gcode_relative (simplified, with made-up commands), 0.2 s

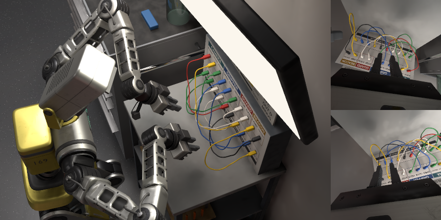R 429 -156 208, 67 12 -73, -10 99 8, 22. L 413 -3 234, 69 -1 -73, -10 99 -10, 22. Base. Camera 123 -915 1603, 15 54 -83, 96 -28 -1

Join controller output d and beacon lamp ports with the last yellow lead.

M2
